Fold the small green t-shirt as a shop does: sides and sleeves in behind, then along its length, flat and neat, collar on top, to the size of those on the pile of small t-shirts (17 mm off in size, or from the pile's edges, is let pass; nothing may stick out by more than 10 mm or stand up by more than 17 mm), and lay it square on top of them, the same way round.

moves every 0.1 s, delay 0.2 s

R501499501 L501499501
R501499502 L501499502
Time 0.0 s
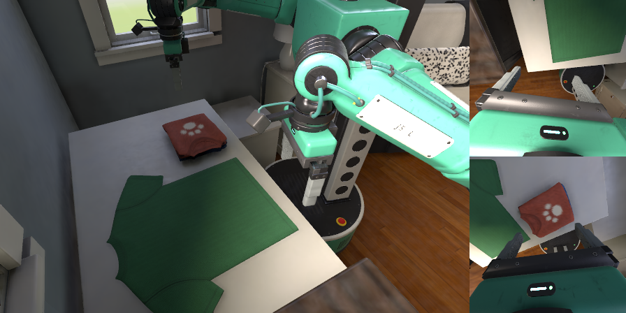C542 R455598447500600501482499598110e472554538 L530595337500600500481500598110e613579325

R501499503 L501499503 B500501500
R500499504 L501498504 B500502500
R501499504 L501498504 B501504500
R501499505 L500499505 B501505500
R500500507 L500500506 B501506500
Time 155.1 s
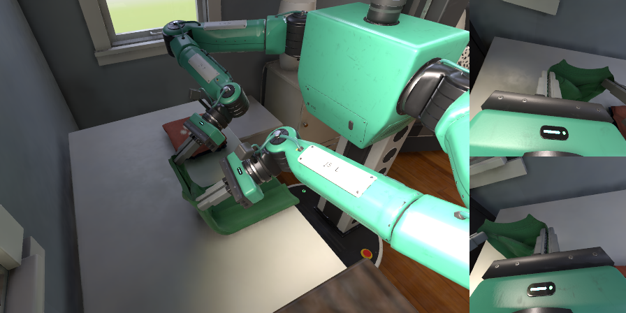C542 R462619375432549446441508581005e455579486 L481616339417549474466492594004e578566279

R495499498 L496499497 B494500500
R494499496 L495499497 B492500500
R493498496 L493499496 B491500500
R493498496 L493499496 B490500500
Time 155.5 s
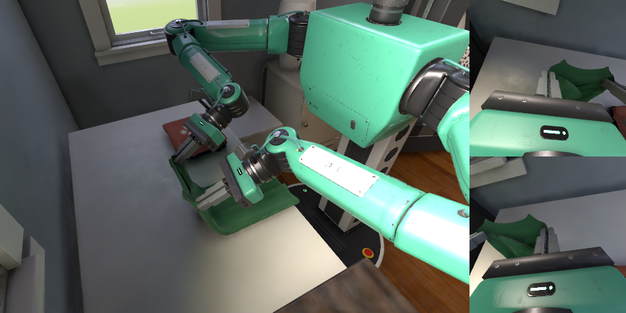C542 R462619376432549446441508581005e456578486 L481616339417549474466492594004e579566280

R492499496 L492499496 B490500500
R491499495 L491499495 B489500500
R490499494 L490499494e496496502 B488500500
R490499494 L490499494 B486500500
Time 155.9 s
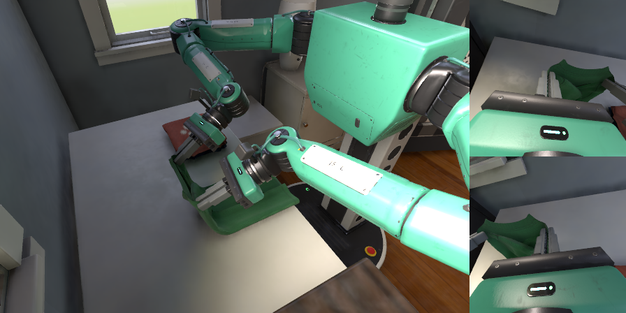C542 R462619376432549446441508581005e461578489 L481616339417549474466492594004e583567283

R489499494 L489499494 B486500500
R489499493 L489500494 B485500501
R487499492 L487499493 B485500501
R488499492e500498494 L487499492 B484500500
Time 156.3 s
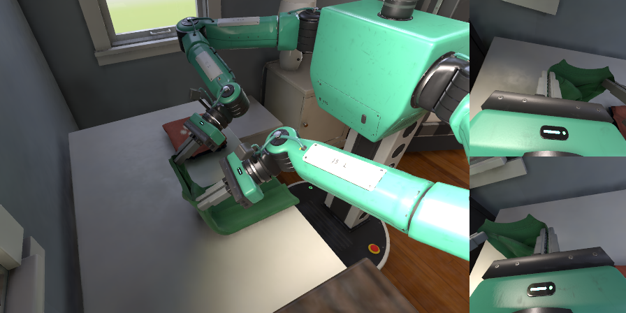C542 R462619375432549446441508581005e466578491 L481616339417549474466492594004e587566286

R488498493e500496494 L487498492 B484500500
R487498493 L488498492 B484500500
R487498492 L487498492 B483500500
R487500492 L487500492e492498505 B483500500
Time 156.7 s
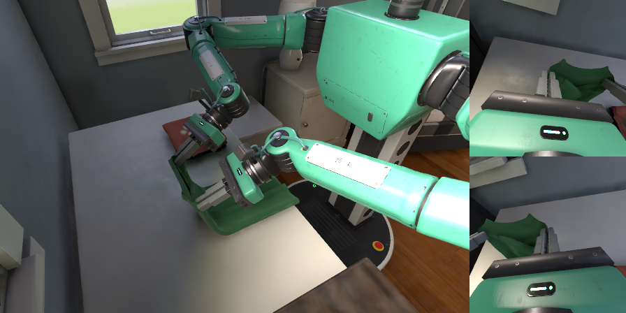C542 R462619375432549446441508580005e471577492 L481616338417549474466492594004e591566290

R486499493 L487499492 B483500500
R486498493 L486498493 B483500500
R487498492e500496492 L486499492 B483500500
R488499492 L487499492 B484500500
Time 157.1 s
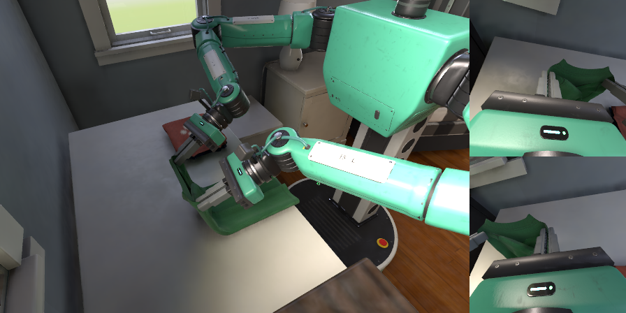C542 R462619375432549446441508580005e479578495 L481616339417549474466492594004e596565296

R487499492 L488499492 B484500500
R487500493 L488499493 B484500500
R488499494 L488498494 B485500500
R489498493 L488498494e493497504 B485500500
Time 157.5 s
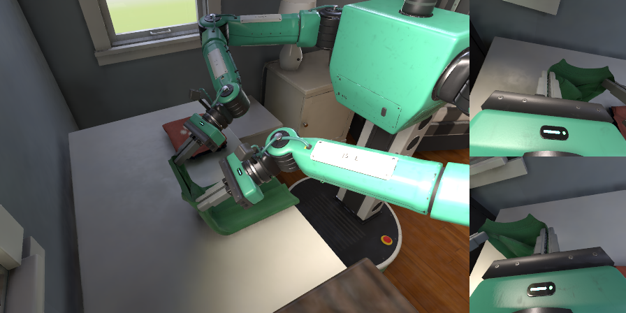C542 R462619375432549446441508580005e483577495 L481616338417549474466492594004e599566299

R489499493 L489500493 B486500500
R490499494 L490499493 B487500500
R490499494 L490498494 B488500500
R491499495e500497494 L491499495 B488500500
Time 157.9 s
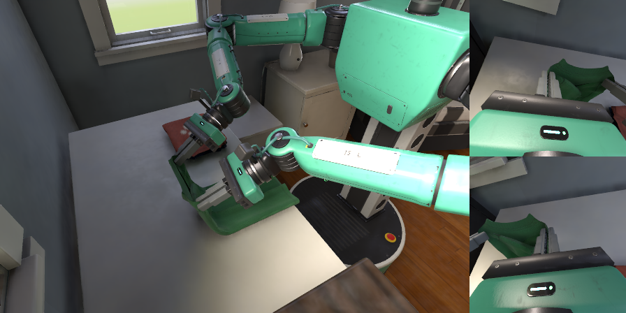C542 R462619375432549446441508580005e490577497 L481616339417549474466492594004e603565305

R492499496 L492499496 B489500500
R493498496 L493498496 B490500500
R493498496 L494498496 B492500500
R495499497 L495499496 B493500500
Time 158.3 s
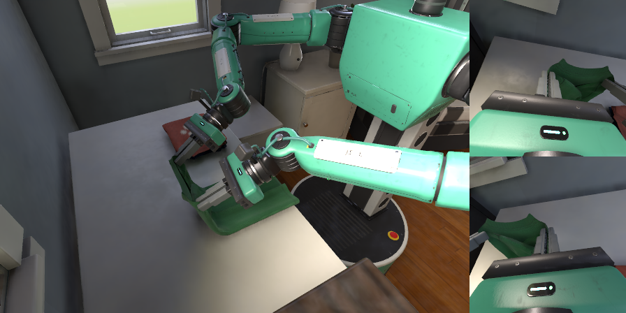C542 R462619376432549446441508580005e493576497 L481616339417549474466492594004e605566308

R496499497 L495499497e495497503 B493500500
R497499498 L496499498 B494500500
R498498499 B496500500
R498499500 L499500500
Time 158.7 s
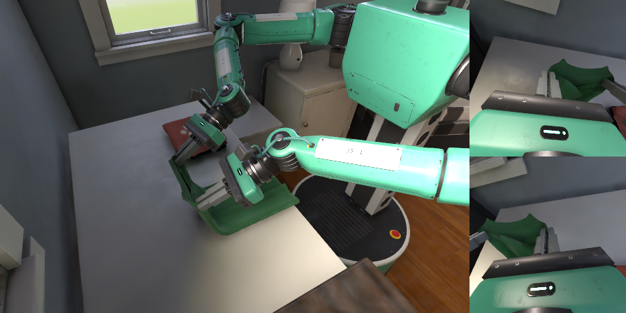C542 R462619375432549446441508580005e497576497 L481616339417549474466492594004e607565311

B499500500
R500499500
hold
L502498500
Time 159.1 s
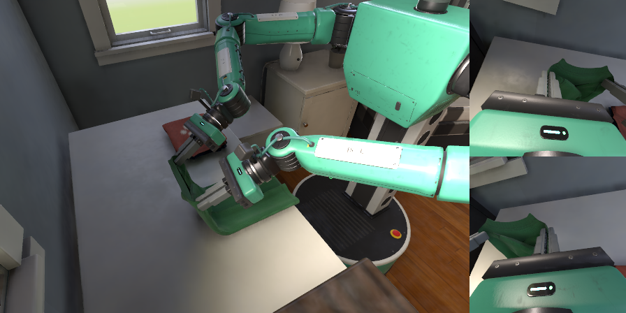C542 R462619375432549446441508580005e497576497 L481616339417549474466492594004e607565311

hold
hold
hold
hold
R503497502499500501500 L503497502499500501500
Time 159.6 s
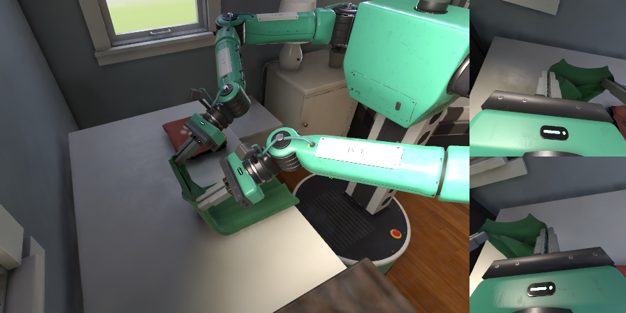C542 R462619375432549446441508580005e497576497 L481616339417549474466492594004e607565311

R506495504498501502500 L506495504498500502500
R508494506498501503500 L508493505498500503500
R509494506498500504500 L509492505498500504500
R510493505498500504500 L510493505498500505500
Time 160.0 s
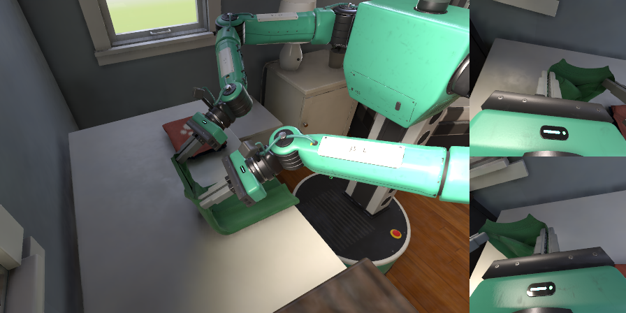C542 R464617377430546445442508581005e497577499 L483615340416547473466493594004e608566310

R511493506498500504500 L511494506498500505500
R511493507498500505500 L512493507497500504500
R512493508497500506500e500501504 L513491508497500505500e505503497
R514492508497500505500e500501505 L514492508497500505500e507502496
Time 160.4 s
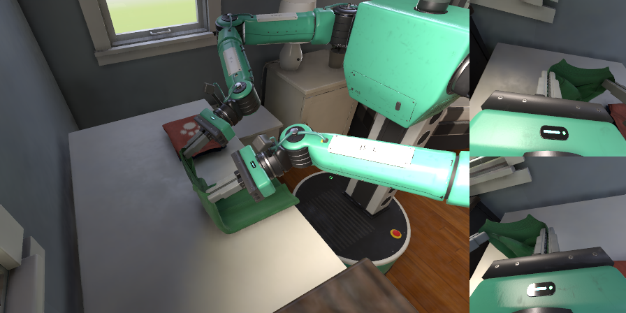C542 R468615379428541444441507580005e497578501 L487612342413541472466493594004e611568309

R515492508497500505500e500503503 L515493508497500505500e505504497
R516494508497500505500 L516493509497500505500e507505496
R516494509497500505500 L518494510497500505500e507506496
R517495511498500505500 L519496510497499506500e505507497
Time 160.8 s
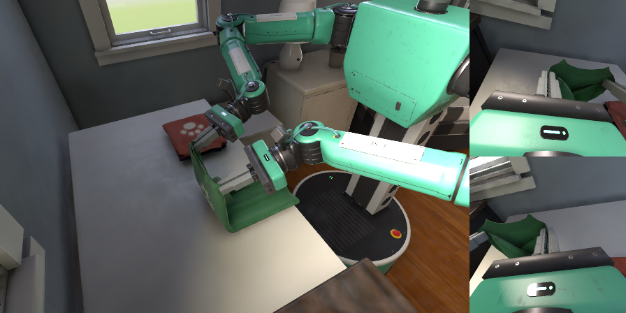C542 R475612382425532442440505580005e497579504 L494609346410532470467495594004e615569306

R518497511497500506500 L519497510498499506500
R519500511497500506500 L519499511497500505500
R519500511497501505500 L520499511497500505500
R520501511497501505500 L521501511497500506500
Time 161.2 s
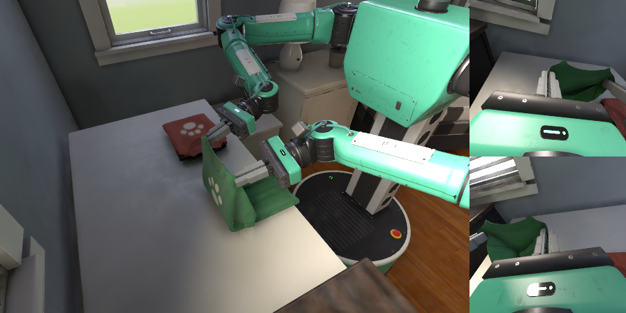C542 R482611387423523441440504580005e498581506 L502608350408523469467496594004e618572305

R520503511497500506500e501510501 L521503512497500506500e504511498
R520504511497500506500e501509501 L521505512497500506500e502510498
R520505511497500506500e501510500 L521505511496500506500
R520507511497500506500e502513499 L521507511496500506500
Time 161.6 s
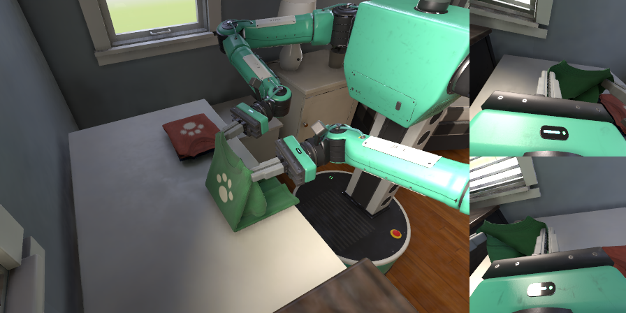C542 R491612391421514440440502580005e498586507 L511610355406514468467497594004e620577304

R519508511496500506500e502515500 L521509512497500506500
R519509511496500506500e502514499 L520509511497500506500
R519509511497500506500 L519510511497499506500
R518510510497501506500 L519511511497499506500
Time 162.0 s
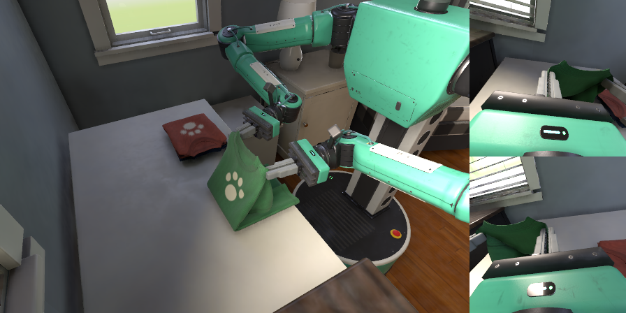C542 R498616395421505439439501580005e499590507 L519613359405505468468499595004e621582304

R517512510497501505500 L519512510497500505500
R517513509497500505500 L518513509497500505500e500516503
R517513509497500505500 L517514509497500505500e498515504
R515513509497500505500 L516515510497500505500e497516505
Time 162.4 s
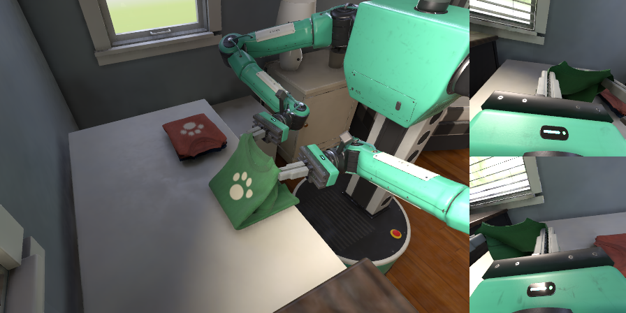C542 R507622400420495440440499580005e500599506 L528619364406495467467501594004e621591305

R514515508498500505500 L515515509497500505500
R513516507498500505500e504513495 L513516508497500505500
R512516507498500504500e504512495 L512517507498500504500
R511515506498500504500 L511516506498500504500
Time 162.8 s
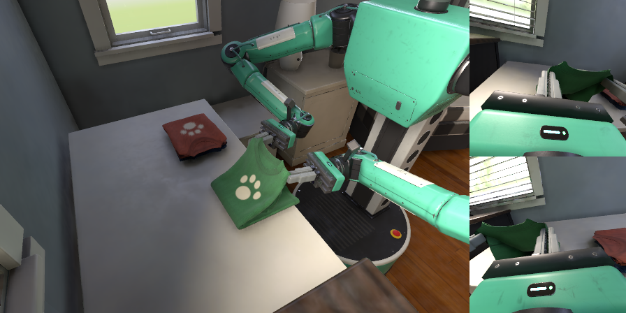C542 R513627403421488440440498580005e502604505 L534625367406488468467502595004e621597306

R509515506498501504500e507520502 L510516505498500503500
R507516505498501503500e509524507 L508516505498500503500
R506515504498500502500e508520506 L507516505499500503500e503519505
R505514504499500502500e506513501 L506516503499499502500e509523505
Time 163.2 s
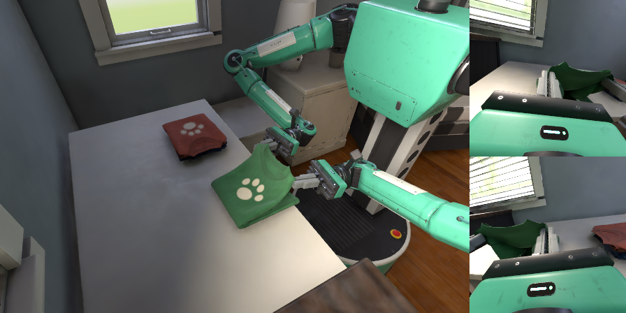C542 R517635405422481441440497580005e505613505 L539634370407481469468503595004e621605309

R505513503499500503500 L506515502499499502500e508519504
R505513502 L505513502499500502500
R504512502499500502500e507514503 L504513502498500502500
R503511502499500502500e508515507 L503512502
